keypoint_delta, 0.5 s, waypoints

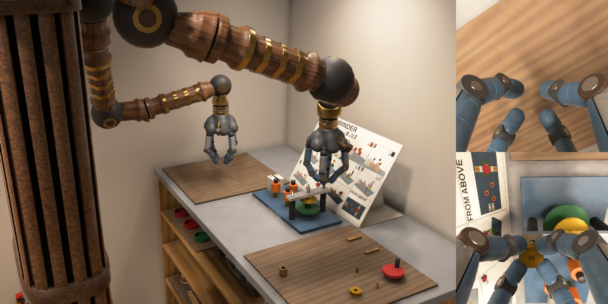R 317 688 1525, 0 100 0, -94 0 33, 23, tips 0 -22 177, 20 0 177, 0 21 177, -22 0 177. L -31 719 1786, 0 100 0, -75 0 -66, 33, tips 0 26 178, 27 0 179, 0 -26 178, -27 0 179. Base. Camera 826, 0 36 93, 100 1 0

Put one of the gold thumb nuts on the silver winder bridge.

R499517500486501504515501495t500514492i479499488m500481489r519499489 L500500500497500496504500502t500499500i500500501m499499499r501501499 B500500500
